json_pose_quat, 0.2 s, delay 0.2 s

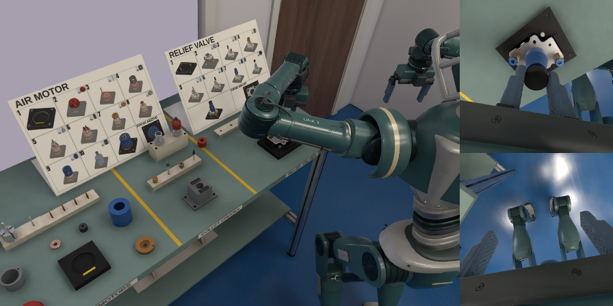R 351 -27 182, 0 0 -100, 0 -100 0, 110. L 343 374 118, 0 0 -100, -22 -98 0, 29. Base. Camera -625 709 920, 71 -12 -70, -11 -99 5
{"right": {"position": [0.351, -0.027, 0.182], "rotation": [0.000, -1.000, 0.000, 0.000], "gripper": 0.110}, "left": {"position": [0.343, 0.374, 0.118], "rotation": [0.002, -0.994, 0.109, 0.002], "gripper": 0.029}, "base": [0.000, 0.000, 0.000]}

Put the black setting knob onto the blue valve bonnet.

{"left": {"position": [0.343, 0.375, 0.116], "rotation": [0.002, -0.994, 0.110, 0.002], "gripper": 0.044}}
